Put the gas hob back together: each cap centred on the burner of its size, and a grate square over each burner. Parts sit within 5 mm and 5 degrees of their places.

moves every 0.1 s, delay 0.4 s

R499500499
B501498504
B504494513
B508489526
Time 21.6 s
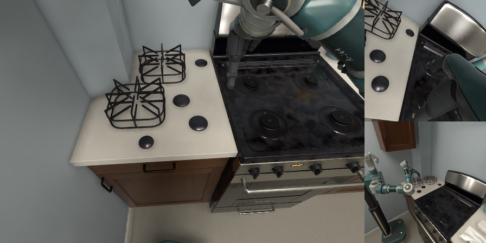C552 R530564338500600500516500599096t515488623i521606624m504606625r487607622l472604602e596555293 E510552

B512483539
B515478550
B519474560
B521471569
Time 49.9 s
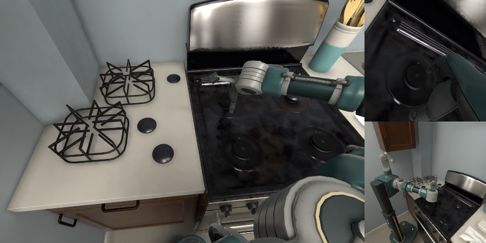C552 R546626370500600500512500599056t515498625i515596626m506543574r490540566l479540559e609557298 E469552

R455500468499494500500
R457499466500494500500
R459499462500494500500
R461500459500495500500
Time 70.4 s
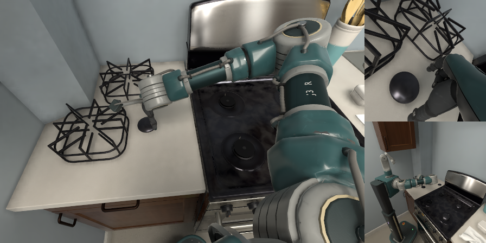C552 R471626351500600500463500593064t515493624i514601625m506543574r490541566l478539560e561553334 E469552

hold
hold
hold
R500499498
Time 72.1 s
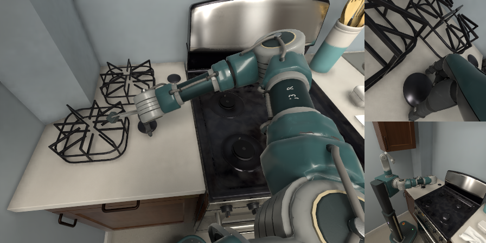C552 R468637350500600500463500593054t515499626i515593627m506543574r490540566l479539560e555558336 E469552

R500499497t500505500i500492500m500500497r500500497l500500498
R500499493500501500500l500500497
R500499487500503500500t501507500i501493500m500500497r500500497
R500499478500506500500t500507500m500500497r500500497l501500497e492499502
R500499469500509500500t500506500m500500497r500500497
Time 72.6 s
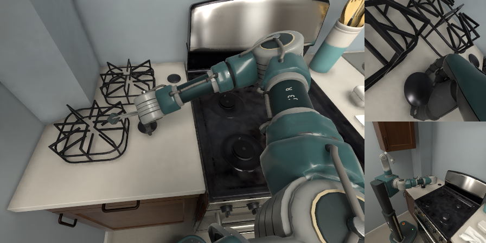C552 R468637350500600500464500593047t515505624i515590625m506543574r490540566l479539560e554559336 E469552

R500499461500512499500t500504500i500495500m500500497r500501498l500501498
R498500454500513499500t500503500i500496500m500500499
R496501451500509499500t500501500i500498500m500500501r500501501l500501501
R493502451m500500502
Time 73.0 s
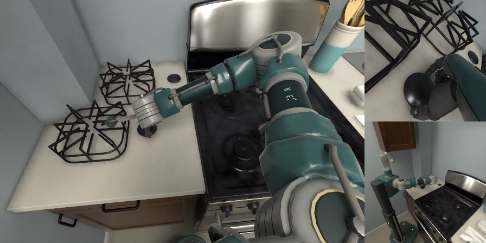C552 R468637345499600500468500595045t515506624i515588625m506544570r490540562l479539556e553558337 E469552

R491503450500502500500m500500502r500500502l500500502e464513499
R489502449t501500500i500498501m500500502e459513497
R487502449499502499500m500500502r500500502l500499502e457517495
R486502452499502499500e455517492
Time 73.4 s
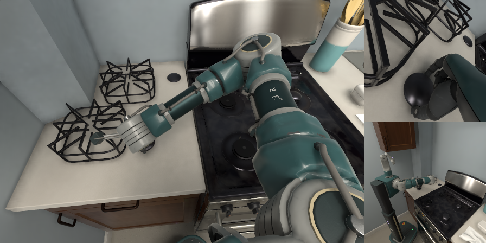C552 R468635328500600500483500599043t515507624i515587625m506544568r490541561l479540555e543561338 E469552

R487502455499502499500m500500501e453506491
R488502460t500502500i501495500e453495489
R490502469499501500500t500503500i501494500m500500499r500500499l500500499e461491489
R493502477499501500500i501494500m500500498r500500498l500501498e474497491
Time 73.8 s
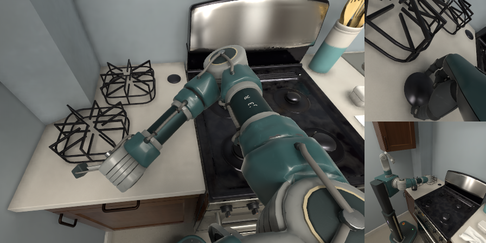C552 R464637309499600501486499599044t515507624i514588625m506543571r490541563l478540557e527569337 E469552

R497502487t500502500i501496500e487499495
Ri500497500e498502499
Rt500501500l501500500
Ri500498500m500500501r500500501
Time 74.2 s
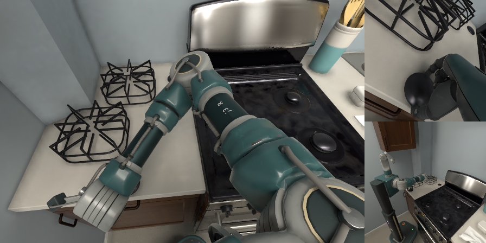C552 R460637293499600501488499599043t515507624i515587625m506543572r490541564l478539558e508569332 E469552

Rt500500501
R500502498500500499500t500501500i500499500m500500501r499500500l499500500
R500502498502500499500t500499500i500501500m500500499r500500499
R500505497504500500500i500501500m500500499
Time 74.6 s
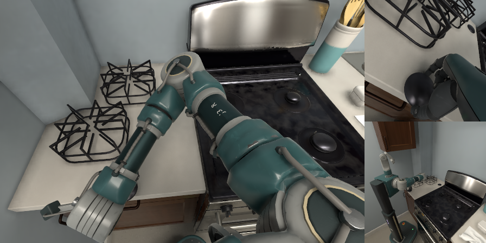C552 R459637290499600501489499599043t515507624i515588625m506543570r490541562l478540556e505569331 E469552

R500507496505500500500t500501500i500497501m500500504r500499503l501500502
R500506496503500500500t500501500i501495501r500499504l501499503
R500503497t500506500i501489501m500500502r500500502l501499502
R500503497500500500500m500500497r500501498l500500498
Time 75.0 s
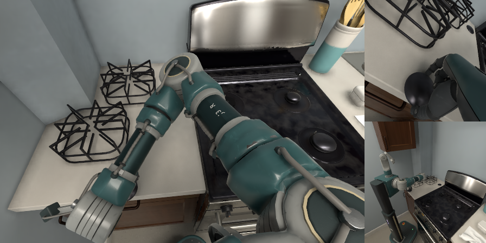C552 R459637290500600503489497599045t515506624i515589625m506543570r490541562l478540556e504569330 E469552

R500503496r500500497l501500497
Rm500500497r500500497
Rm500500497r500500497l500501498
Rm500500497l500501498
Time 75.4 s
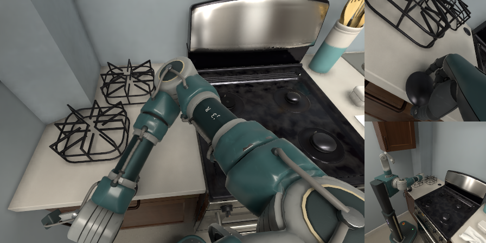C552 R459639289499600507489493599046t515506624i515591625m506543573r490540565l479539559e501571329 E469552

R499502498
R499502497m500501498r499501499
R500501491t501504500i501491500
R501500484e490504494
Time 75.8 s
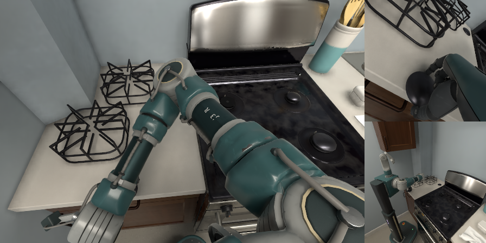C552 R459639289499600508489492599046t515506624i515591625m506543569r490540561l479540555e501571328 E469552

R501500477i500492500m500500501e483504490
R501501474r500500501l500500501e478500488
R502501477i500494501m500499502e478496487
R502502482501500500500t500505501e480495488
R501505489505500500500r500500501e475488485
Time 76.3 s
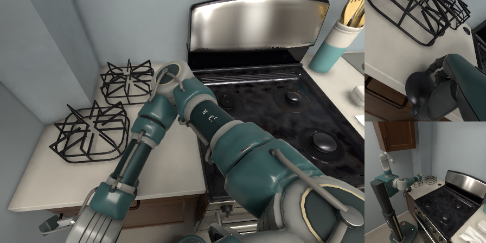C552 R459638286499600507489493599047t516505624i515589625m506544567r490541560l479540554e498572327 E469552

R500508494510500500500t499504500m500500501l501500501e467483478
R500509496513500500500e463481472
R499508497512500500500e468486472
R498505499507500500500e481491481
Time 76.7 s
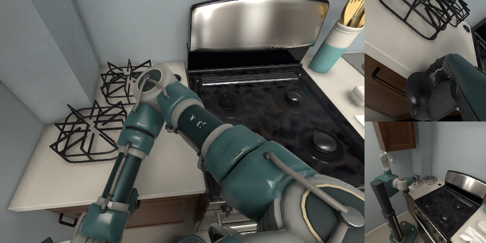C552 R461639277499600508489492599047t516505624i514590625m506543568r490541561l478540555e489571322 E469552

R499503500
hold
hold
R500498500t500507500i501491500
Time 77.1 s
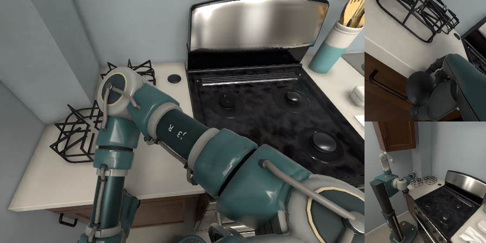C552 R461641277498597525489475596047t515505624i514592625m506543569r490541561l479540556e475565311 E469552

R501494500497500500500t501511500i502486500m500500499r500500499l500500499
R501488503491500500500t501513500i501486500m500500497r500500497l500500498e519492519
R500484507486500499500e534491533
R499481518483500498500m500500497r500501497l500501498e551489543
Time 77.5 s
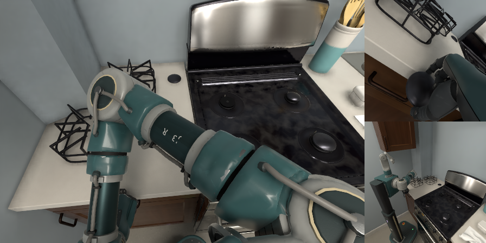C552 R460641277497596527489473596047t515505624i514591625m506543569r490541562l479540556e473563309 E469552

R499479525483500498500
R501476521489500500500m500501497r500501498l500501498
R503476513495499501500
R508483522499497500500
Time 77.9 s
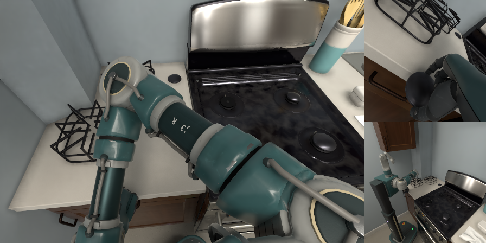C552 R461637278498599516489484598047t515504624i515589625m506544567r490541559l478540554e481561317 E469552

R513491538500495500500m500501499r500501499
R517496549501493500500e561477518
R518497550501492500500
R518497549500491500500
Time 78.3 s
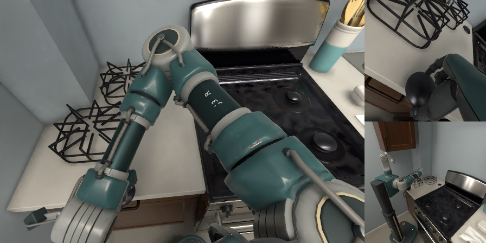C552 R461627285500600499488501599047t515504624i515589625m506544564r490542557l478542552e498553328 E469552

R519497548500490500500
R522496548501490500500e571489497
R525496546501490500500e574498492
R532495540500490500500e581509485
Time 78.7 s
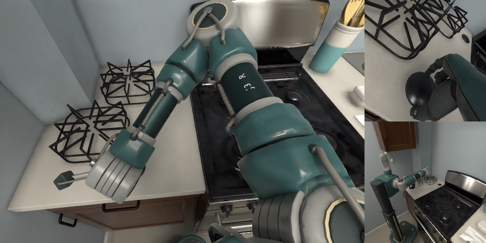C552 R466625304500600500479500598048t515504624i515589625m506545563r490543556l478542552e521544336 E469552

R541495534500490500500e584520475
R548493525501490501500e584521464
R551492518501489501500e581522454
R553491510501489500500
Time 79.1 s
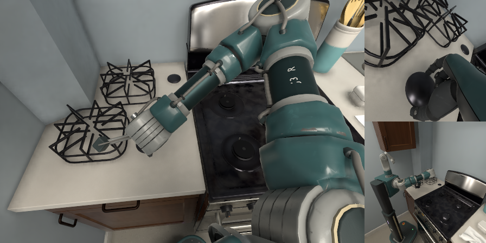C552 R475624325500600499465501594048t515504624i515589625m506545563r490543556l478542551e551541336 E469552

R554492503501490500500
R553493497500490500500
R552493494500490500500
R551493490500490499500
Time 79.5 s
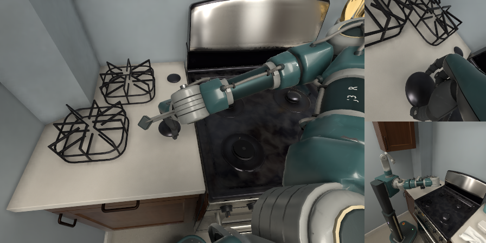C552 R493621337500600499451500587048t515504624i515589625m506545563r490543556l478542551e585549323 E469552

R551493488500491499500
R551494486500492500500
R552494485500492500500e512517429
R551495484500494499500e506514434
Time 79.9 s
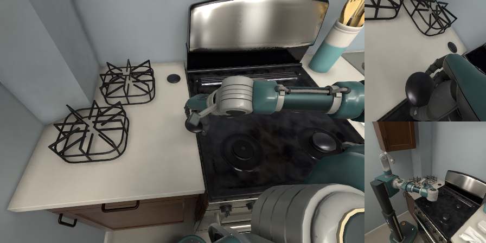C552 R516619338499600500439500579048t515504624i515589625m506545563r490543556l478542551e610560296 E469552

R547496484500496499500e501510442
R536498487e499505457
R524498492e498504473
R511498497e499501488
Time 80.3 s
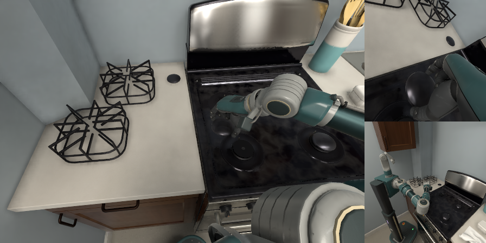C552 R537616333499600500430500572048t515504624i515589625m506545563r490543556l478542551e620568266 E469552

R503499499
R499500500
hold
hold
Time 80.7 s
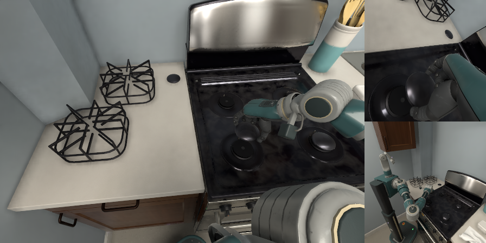C552 R553615329500600500428500569048t515504624i515589625m506545563r490543556l478542551e620571247 E469552

hold
R498500500
R498500501
hold
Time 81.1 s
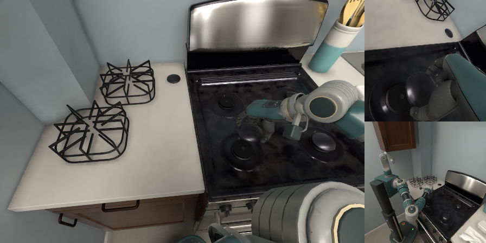C552 R555615328500600500428500569048t515504624i515589625m506545563r490543556l478542551e620571246 E469552

hold
hold
R499509497
R500520495
R501533492e498505490
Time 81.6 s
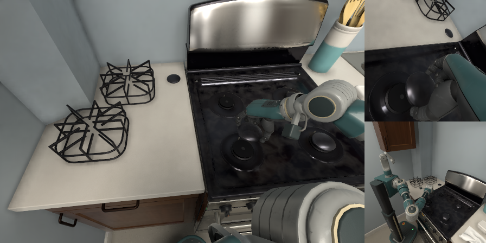C552 R554615328500600500428500569048t515504624i515589625m506545563r490543556l478542551e620571247 E469552

R501539492e498506491
R500535494e498506495
R499524497e499504499
R498512499
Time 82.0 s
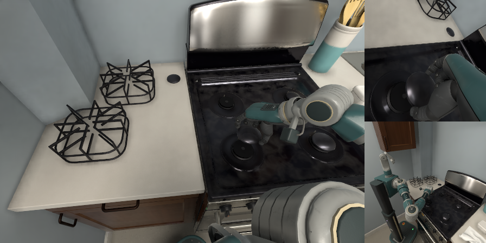C552 R555619328500600500428500569048t515504624i515589625m506545563r490543556l478542551e620571245 E469552

hold
hold
R499499500
hold
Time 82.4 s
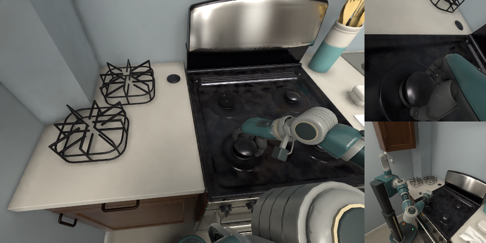C552 R555633325500600500428500569048t515504624i515589625m506545563r490543556l478542551e619573243 E469552

R499502500
R499504500
R499504500
R499504500
R498503499
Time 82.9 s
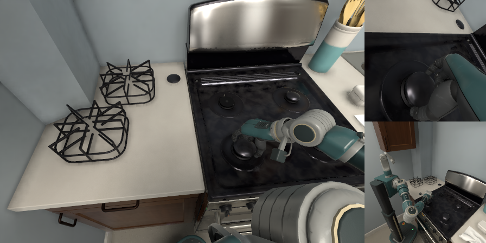C552 R555634325500600500428500569048t515504624i515589625m506545563r490543556l478542551e619573243 E469552

Rt500510500i500491500
R499501499t500503500i500497500
Rt500499500i501500500
R499500500i501501500
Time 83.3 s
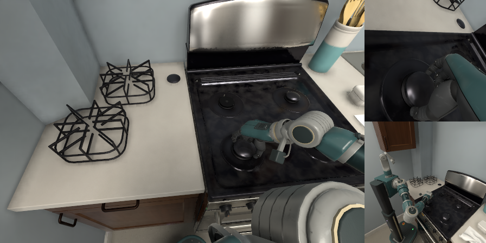C552 R555635325500600500428500569048t515504624i515589625m506545563r490543556l478542551e619573244 E469552

Rt500498500i500501500
Rt500498500i500502500
Rt500494500i500506500m500499502r500499501l500499501
Rm500499505r500498504l501498503
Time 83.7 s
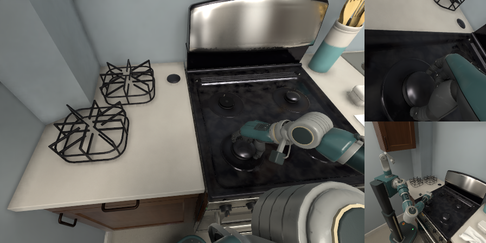C552 R555636325500600500428500569049t515504624i514590625m506545563r490543556l478542551e619573244 E469552

Rm500500506r500499504l500499503
Rm500500506r500499503l501499505
Rm500500506r500499505
Rm500499505r500499505l501499504
Rr500500504
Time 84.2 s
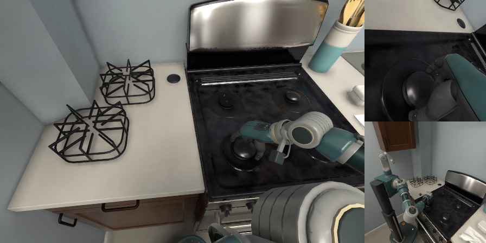C552 R555636325500600500428500569058t515497624i515596625m506544566r490541559l478540553e619573244 E469552

Rr500500502
Rl500500501
hold
hold
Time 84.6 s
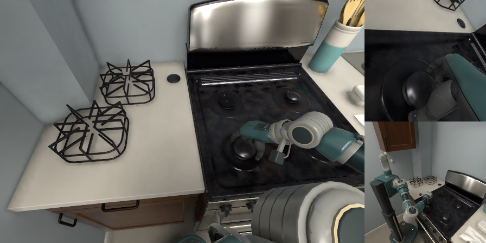C552 R555636325500600500428500569059t515496624i515597625m506544573r490540564l479539558e619573244 E469552

R498492500
R496484502
R488476511500503500500e501501515
R479475523500507500500e502503533
R470482535500512500500e501502553
R463493542500514500500e498496568
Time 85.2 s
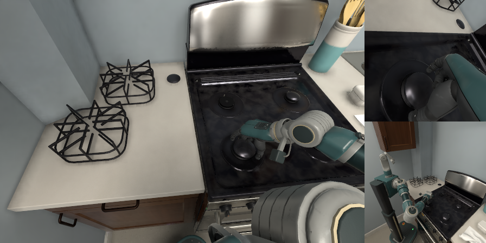C552 R555634326500600500428500569059t515496624i515597625m506544574r490540566l479539560e619573244 E469552

R461498545500515499500e493484577
R462499545500517499500t500501500e486470580
R463499543501518500500e478463577
R463501541501518500500
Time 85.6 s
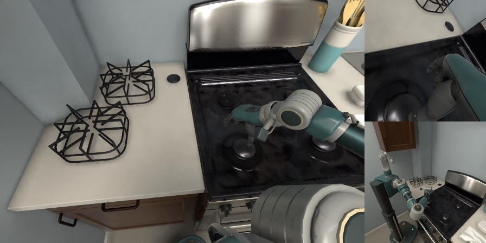C552 R546625336500600500437500577059t515496624i515597625m506544574r490540566l479539560e620573257 E469552

R465501542501518500500
R467499545501518500500
R469499547501519501500
R471499547500519501500
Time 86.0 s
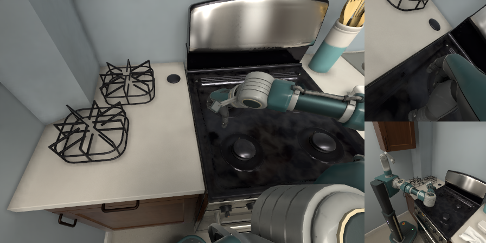C552 R530625354500600499457501590058t515497624i515597625m506544574r490540566l479539560e613562289 E469552

R474499547500518500500
R474498546501518500500
R474498547501517500500
R474499548501516500500
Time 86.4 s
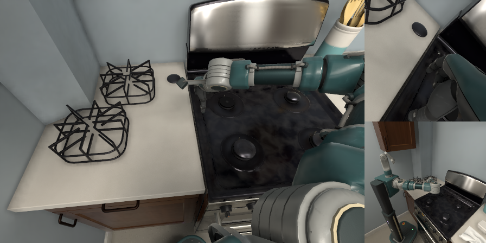C552 R516626373500600499482501598058t515497624i515597625m506544574r490540566l479539560e596553314 E469552

R474499549501515499500e442501525
R474500549501514499500e439503521
R474501548501511500500
R477505544501508500500
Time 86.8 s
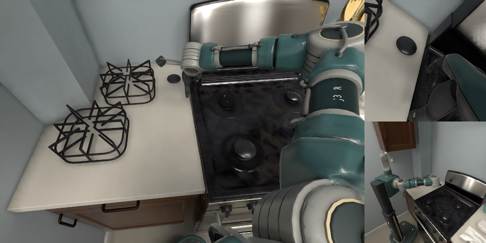C552 R505625394500600499507501600058t515497624i515597625m506544574r490540566l479539560e576550328 E469552

R484510531
R491513517501501500500
R498509506
hold
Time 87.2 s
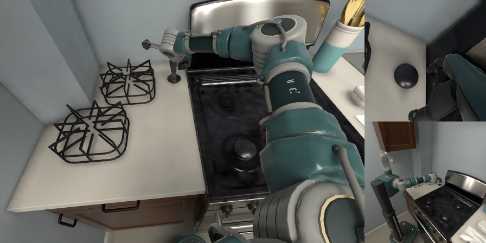C552 R494626414500600499525501597058t515497624i515597625m506544574r490540566l479539560e552552336 E469552

R500499498
hold
hold
hold
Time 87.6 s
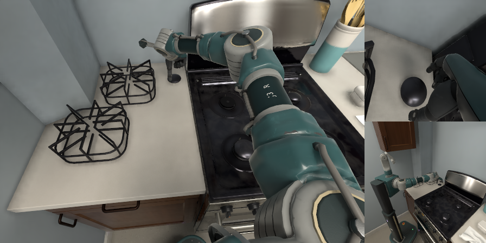C552 R491630421500600499528501596058t515497624i515597625m506544574r490540566l479539560e539557338 E469552

R501499498
R501498497
hold
hold
hold
